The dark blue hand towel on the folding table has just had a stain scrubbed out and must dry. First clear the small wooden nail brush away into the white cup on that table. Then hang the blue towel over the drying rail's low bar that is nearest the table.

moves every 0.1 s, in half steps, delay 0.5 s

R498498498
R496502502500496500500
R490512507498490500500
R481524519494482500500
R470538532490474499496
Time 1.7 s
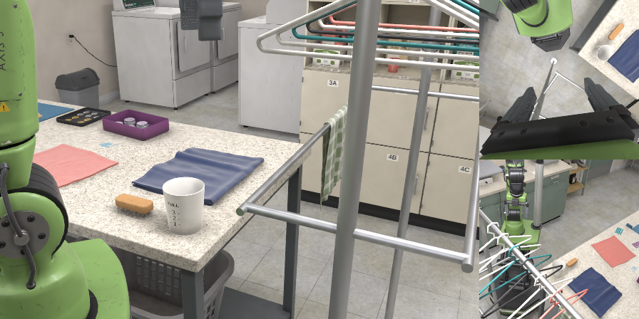C523 R485526414500600500468500595094e436492378

R468546538490470501500
R467548540490468501500
R467546540490468501497
R465550540490466501500
R463556544488462501500e546516565
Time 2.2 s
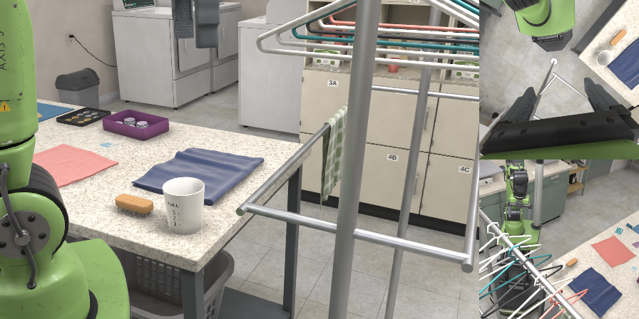C523 R482530417500600496458503591094e436492378

R463556542488464503500e530518574
R470542532492474502500e512516561
R479528521494482502500e491512548
R481524517494484502497e469508542
R481522517494484502500e457506541
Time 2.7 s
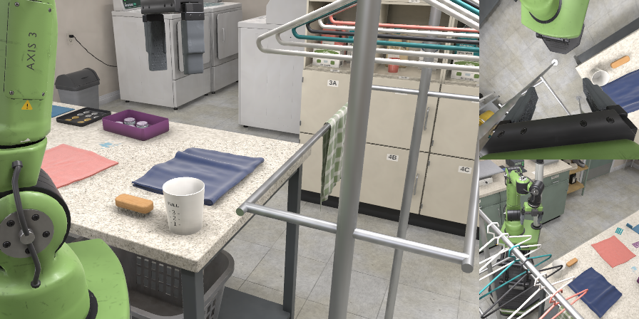C523 R472545430503599485430513570089e446494388

R483522519496484500500e456510537
R476532529494476500496e447518551
R465550542488464499500e436530570
R457560553486458499500e431538574
R454564557486456499500e438542566
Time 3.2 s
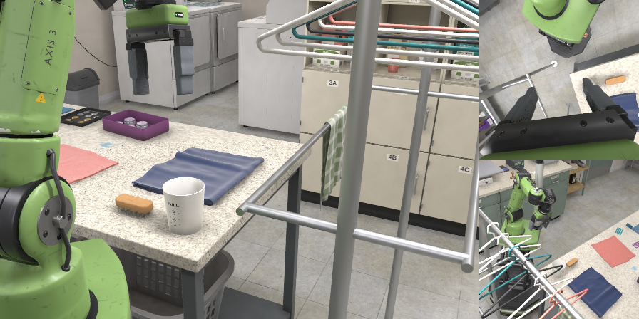C523 R466554438505597478417516554088e442497402

R455564555486454501496e448542557
R456564557486454501500e459542550
R456566559486454499500e467548550
R454568559486452501500e475556555
R454566561486452501496
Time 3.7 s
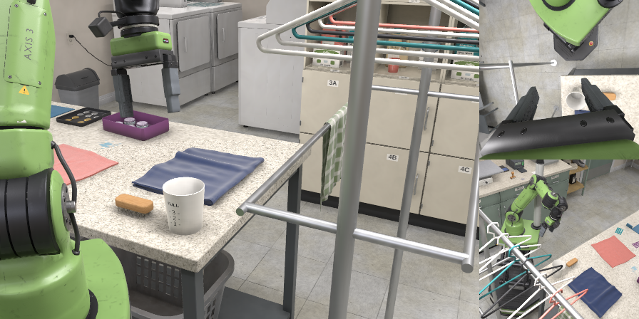C523 R457569450513595471405520522084e426505419

R454566561486454501500
R456568559486454501500
R456568561486454501500
R456566561486454501496
R456566563486454501500
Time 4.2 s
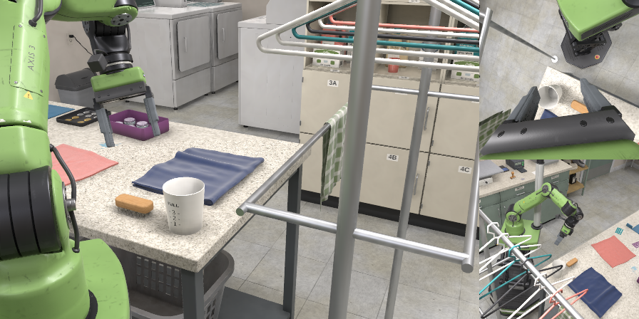C523 R445587467527590466405519476076e418519434

R456568563486454501500
R456566563486454501500
R463566556488458501497e484620525
R473566544490466501500e479612511
R486560529494474502500e484586503
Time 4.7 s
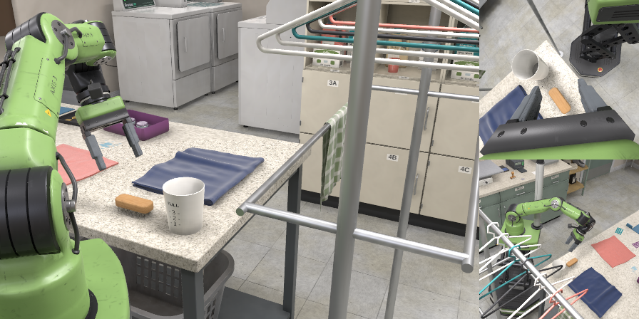C523 R433606484541585467425511435072e418541447

R499552514498482502500e490548499
R508538504500490500500e492520500
R512524497e496504502
R508510496e494492500
R506506496e494496500
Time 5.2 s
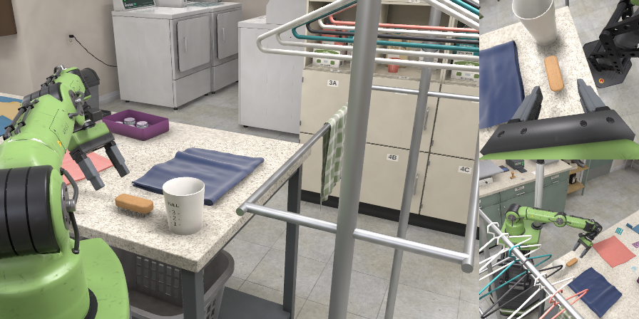C523 R424625498550582473452500412069e414570453

R502498496
hold
hold
hold
hold
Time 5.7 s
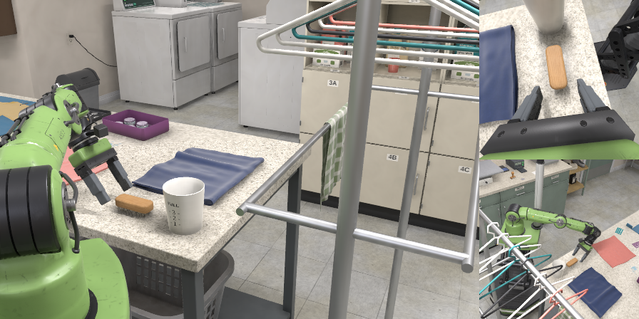C523 R426632499552582474456500410069e412571453

hold
R500496494
R500494492
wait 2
R502498494
hold
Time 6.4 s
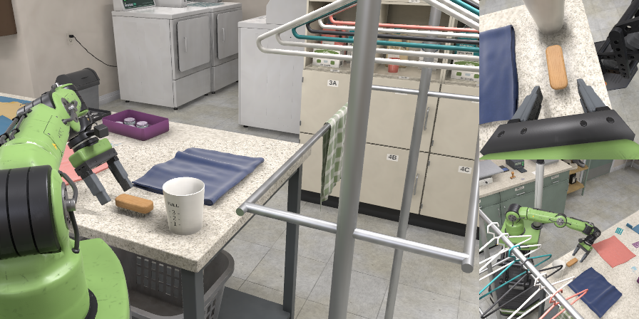C523 R426632499552582475456500410069e412570453

R502500494500500500493
R504508494
R508516493500498500486
R511518491
R509516491
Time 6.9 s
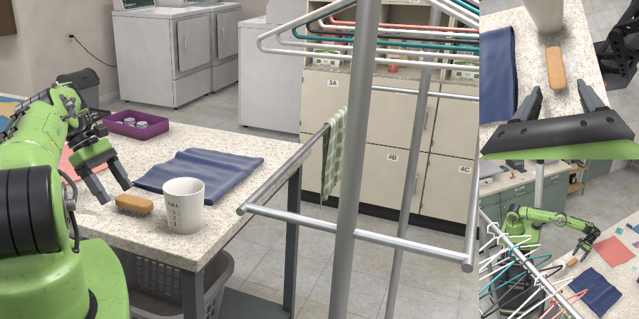C523 R426631498552582475456500410069e411568453

R506508492
hold
hold
R500498496500500500460
hold
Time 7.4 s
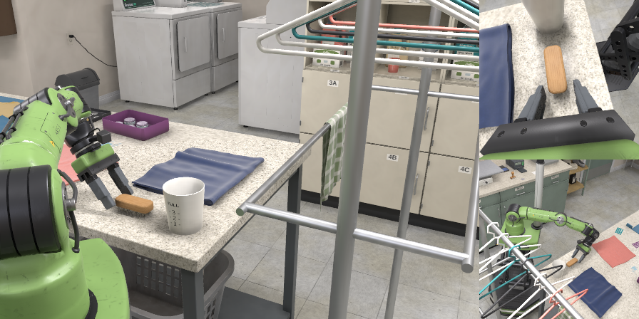C523 R428635497552582475456500410055e411568452

hold
hold
hold
hold
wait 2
R500488496
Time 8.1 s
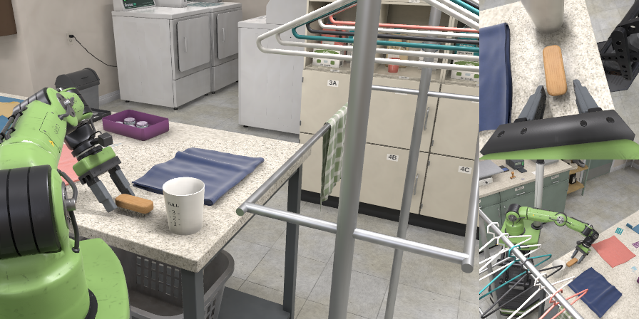C523 R428636497552582475456500410045e411568452

R500474496502500500500
R504456494504502502500
R508442493508506506500
R515426489515512511500
R521416485523518515500
R529412482531524522500
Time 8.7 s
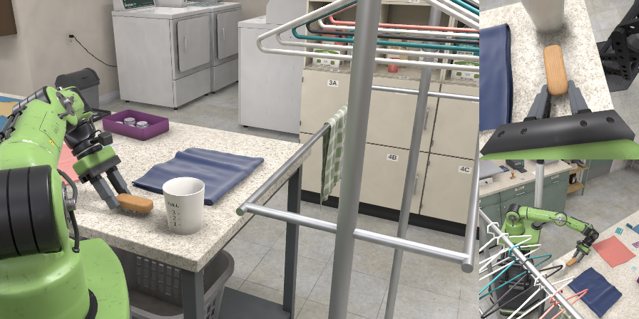C523 R428634497552582475456500410035e411566452

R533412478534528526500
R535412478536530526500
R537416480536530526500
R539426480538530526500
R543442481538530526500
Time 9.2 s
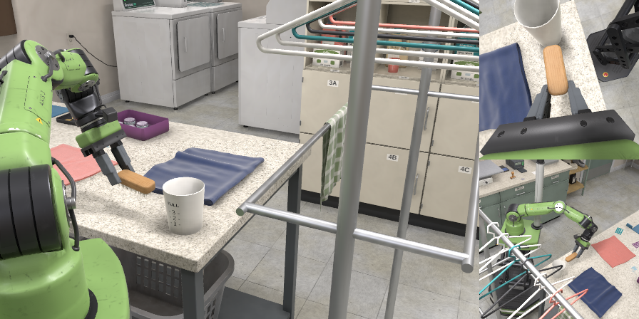C523 R433615495538591485444510418035e409540445

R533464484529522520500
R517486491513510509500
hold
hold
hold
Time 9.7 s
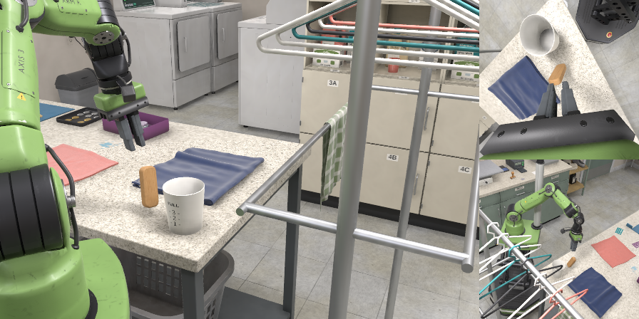C523 R442596490516598510422518440015e412519432

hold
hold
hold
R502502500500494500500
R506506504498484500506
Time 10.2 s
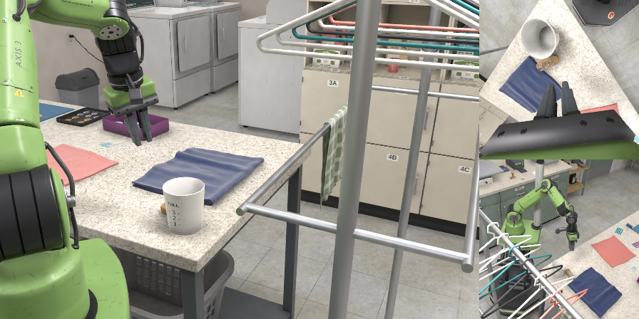C523 R445593489511598518417519447015e414513426

R511512509498472502500
R515516511496462502512
R519522513494454502500
R521526517494446502518
R523528517494442502500
R523528517494442502506
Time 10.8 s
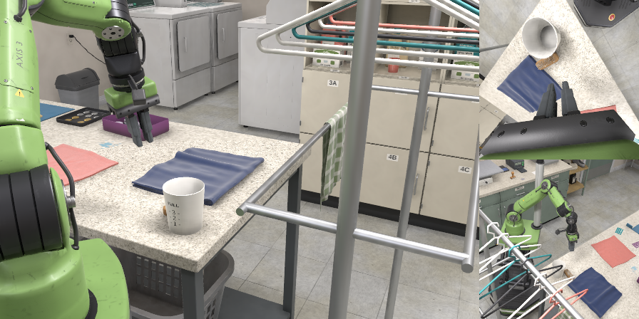C523 R446594490509598518422518440015e416514429

R523528517494442502500
R523526517496444504506
R525526516496444504500
R525528516494444502506
R523530515494442502500
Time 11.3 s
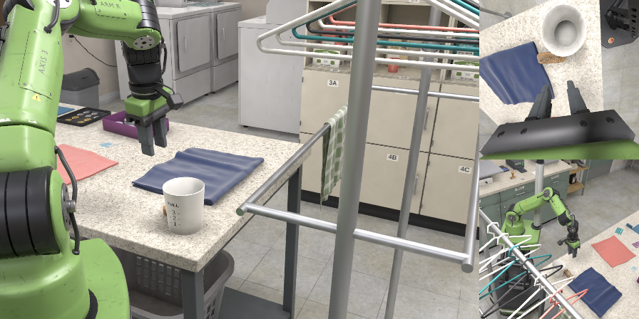C523 R452602495500599514458512410038e428523438

R523528515494442502506e589576516
R525528516494442502500e583584511
R525526518496444502506
R525524518496446502500
R523528515496446502504
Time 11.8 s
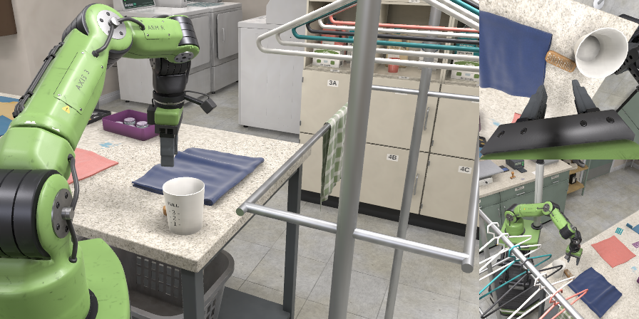C523 R459610500492600505511506401051e448538446

R517536513496452502500
R511542509496462502500
R504542502498474500500
R500542500500484498500e490518503
R498532498e492508505
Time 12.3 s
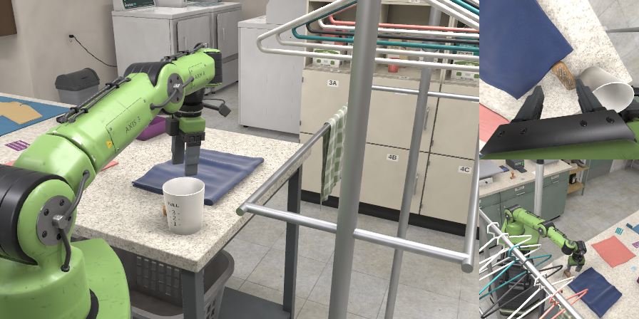C523 R466617504491599495556502417063e462555448

R496520496e496504502
R496508496
hold
hold
R498498496
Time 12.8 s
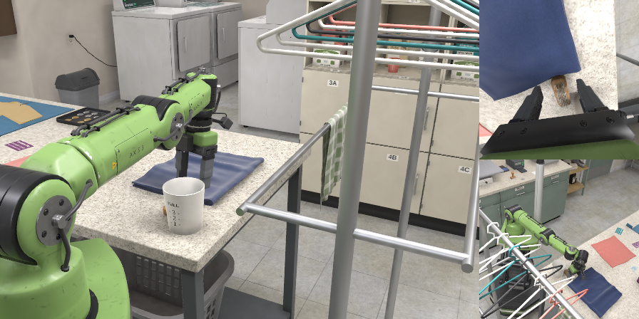C523 R469628506491599489579501439067e460569450

hold
hold
hold
hold
R496496496
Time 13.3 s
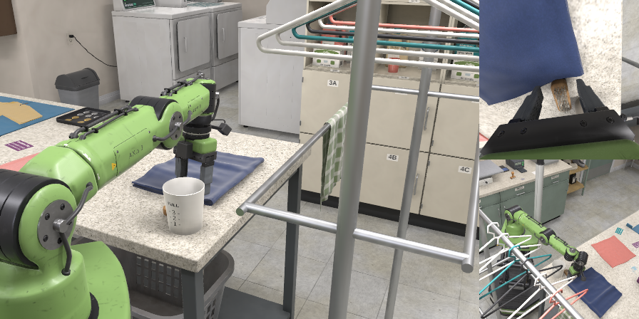C523 R469631506491599489579500439067e460569450

hold
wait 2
R496508494500498500494
R495520492500498500486
R495526490500498500500
R495522490500498500500
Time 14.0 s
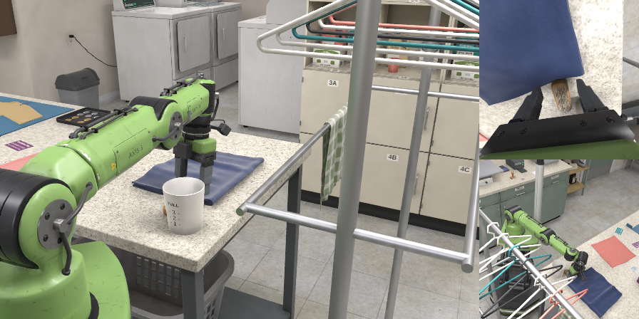C523 R469631506491599489579500439067e460569450

R496512492500498500500
hold
R498498496
R498498496500500500490
R498498496500500500490
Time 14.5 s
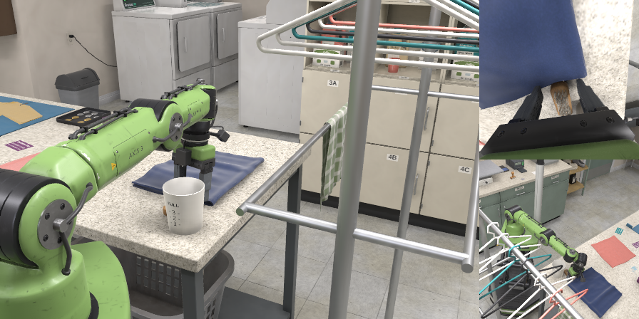C523 R468636506492599489580500440062e460570450

R498498496500500500490
R498498496500500500490
R498498496500500500490
R498498496500500500490
R498498496500500500490
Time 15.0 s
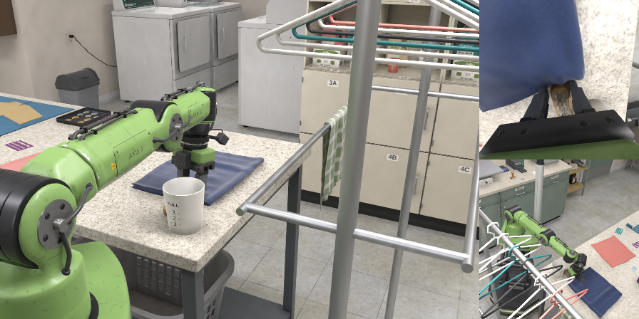C523 R468637505492599489581500441043e460571450

hold
hold
hold
hold
hold
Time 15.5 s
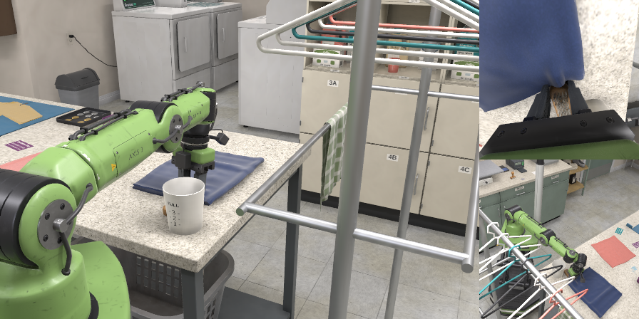C523 R468637505491599489581500441036e460571450

R496484496
R492466498
R488442499
R486424501
R488430501
R490450499
R494472500
R496488498
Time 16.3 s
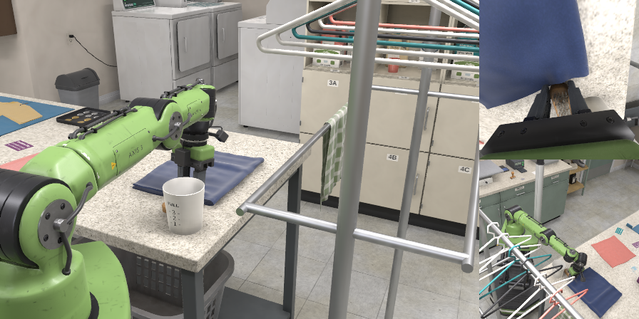C523 R467634505491599488581500441035e459569450

hold
hold
R500488494502504494500
R501478490503512488500
R503464484501520480500
